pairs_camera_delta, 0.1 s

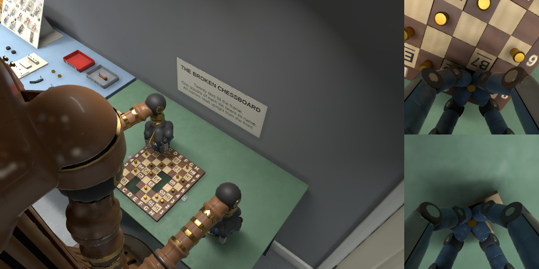R 73 372 1220, -3 64 77, 4 -77 64, 7, tips 0 -13 178, 14 0 178, 0 14 179, -13 0 178. L -190 59 1466, -3 64 77, -85 38 -35, 7, tips 0 14 178, 14 1 178, 0 -13 178, -13 0 178. Base. Camera 1202, 3 -64 -77

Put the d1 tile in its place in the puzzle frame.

R: position x=-1 y=-8 z=-9 grip=-7 thumb thumb_x=+0 thumb_y=+11 thumb_z=-6 index index_x=-16 index_y=+1 index_z=-10 middle middle_x=+0 middle_y=-18 middle_z=-11 ring ring_x=+16 ring_y=+0 ring_z=-10 | L: position x=+0 y=-1 z=+0 grip=-7 thumb thumb_x=+0 thumb_y=+1 thumb_z=+0 index index_x=+1 index_y=+0 index_z=+0 middle middle_x=+0 middle_y=-1 middle_z=+0 ring ring_x=-1 ring_y=+0 ring_z=+0 | base forward=+0 left=+0 turn_left=+0.0
